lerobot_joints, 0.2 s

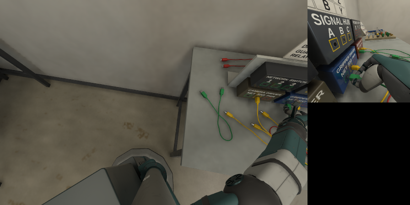R joints -90 66 55 1 63, 28 843 49, -53 53 -66, 72 70 -2, 2, tips 17 35 122, 17 59 123, 7 45 63. Torso joints 598. Base. Head 149 69. Camera -108 202 674, -31 19 -93, 51 86 0
{"j1.pos": -89.6, "j2.pos": 66.4, "j3.pos": 55.4, "j4.pos": 1.0, "j5.pos": 63.1, "grip.pos": 2, "thumb_x.pos": 16.6, "thumb_y.pos": 35.2, "thumb_z.pos": 122.5, "index_x.pos": 16.8, "index_y.pos": 59.0, "index_z.pos": 123.3, "middle_x.pos": 6.8, "middle_y.pos": 45.0, "middle_z.pos": 62.8, "t1.pos": 598.3, "forward.pos": 0.0, "left.pos": 0.0, "turn_left.pos": 0.0, "pan.pos": 149.1, "tilt.pos": 68.7}

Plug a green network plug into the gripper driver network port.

{"j1.pos": -89.7, "j2.pos": 66.6, "j3.pos": 54.8, "j4.pos": 1.5, "j5.pos": 63.3, "grip.pos": 0, "thumb_x.pos": 21.4, "thumb_y.pos": 66.0, "thumb_z.pos": 107.4, "index_x.pos": 21.7, "index_y.pos": 29.3, "index_z.pos": 107.3, "middle_x.pos": 6.8, "middle_y.pos": 45.1, "middle_z.pos": 62.7, "t1.pos": 598.3, "forward.pos": 0.2, "left.pos": 0.0, "turn_left.pos": 0.0, "pan.pos": 149.1, "tilt.pos": 68.7}
